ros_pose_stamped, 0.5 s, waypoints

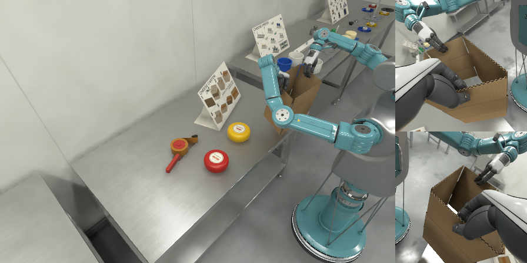R 508 -113 1143, -21 0 -98, 0 100 0, 0, tips 15 39 124, 21 55 124, 5 50 126. L 509 131 1143, -21 0 -98, 0 100 0, 0, tips 15 -38 124, 21 -50 125, 4 -55 126. Base. Camera -93 1154 1946, 58 -43 -70, -62 -78 -4
right_pose: {position: {x: 0.5076, y: -0.1125, z: 1.1433}, orientation: {x: -0.002, y: -0.995, z: 0.000, w: 0.105}}
right_gripper: {position: 0.0000}
right_thumb: {thumb_x: 0.0149, thumb_y: 0.0389, thumb_z: 0.1235}
right_index: {index_x: 0.0212, index_y: 0.0549, index_z: 0.1241}
right_middle: {middle_x: 0.0053, middle_y: 0.0503, middle_z: 0.1256}
left_pose: {position: {x: 0.5090, y: 0.1309, z: 1.1433}, orientation: {x: -0.002, y: -0.994, z: -0.001, w: 0.105}}
left_gripper: {position: 0.0000}
left_thumb: {thumb_x: 0.0147, thumb_y: -0.0380, thumb_z: 0.1239}
left_index: {index_x: 0.0213, index_y: -0.0503, index_z: 0.1252}
left_middle: {middle_x: 0.0039, middle_y: -0.0552, middle_z: 0.1256}
base: {forward: 0.0000, left: 0.0000, turn_left: 0.000}

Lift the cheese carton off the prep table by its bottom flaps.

right_pose: {position: {x: 0.5076, y: -0.1124, z: 1.1434}, orientation: {x: -0.003, y: -0.995, z: 0.002, w: 0.104}}
right_gripper: {position: 0.0004}
right_thumb: {thumb_x: 0.0149, thumb_y: 0.0535, thumb_z: 0.1181}
right_index: {index_x: 0.0204, index_y: 0.0484, index_z: 0.1217}
right_middle: {middle_x: 0.0051, middle_y: 0.0414, middle_z: 0.1211}
left_pose: {position: {x: 0.5093, y: 0.1316, z: 1.1433}, orientation: {x: -0.001, y: -0.995, z: -0.001, w: 0.105}}
left_thumb: {thumb_x: 0.0167, thumb_y: -0.0548, thumb_z: 0.1178}
left_index: {index_x: 0.0205, index_y: -0.0419, index_z: 0.1214}
left_middle: {middle_x: 0.0044, middle_y: -0.0475, middle_z: 0.1220}
base: {forward: 0.0199, left: 0.0876, turn_left: 0.027}
